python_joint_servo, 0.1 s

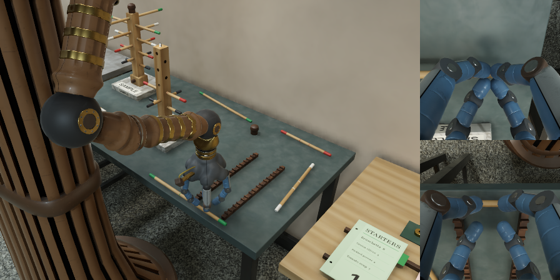R joints -12 -43 20 110 14 -69 -43, 181 -371 815, 0 0 -100, 82 58 0, 36, tips 0 -28 179, 28 0 179, 0 28 179, -28 0 179. L joints -77 -33 76 82 33 -75 -62, 458 536 831, 1 0 -100, -55 84 -1, 8, tips 0 14 176, 14 2 177, -3 -14 177, -14 -1 177. Torso joints 657. Camera -573 -856 1657, 70 44 -56, 53 -84 1
right.servo_j([-0.216, -0.752, 0.343, 1.919, 0.250, -1.207, -0.745])
right.gripper.move(0.036)
right.move_thumb(0.000, -0.028, 0.179)
right.move_index(0.028, 0.000, 0.179)
right.move_middle(0.000, 0.028, 0.179)
right.move_ring(-0.028, 0.000, 0.179)
left.servo_j([-1.339, -0.568, 1.319, 1.430, 0.568, -1.301, -1.083])
left.gripper.move(0.008)
left.move_thumb(0.000, 0.014, 0.176)
left.move_index(0.014, 0.002, 0.177)
left.move_middle(-0.003, -0.014, 0.177)
left.move_ring(-0.014, -0.001, 0.177)
torso.move(0.657)

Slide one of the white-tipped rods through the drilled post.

right.move_index(0.029, 0.000, 0.179)
right.move_ring(-0.029, 0.000, 0.179)
left.servo_j([-1.267, -0.569, 1.265, 1.535, 0.562, -1.347, -1.055])
left.gripper.move(0.000)
left.move_thumb(0.000, 0.009, 0.174)
left.move_index(0.003, 0.000, 0.170)
left.move_middle(0.000, -0.002, 0.170)
left.move_ring(-0.005, 0.000, 0.171)
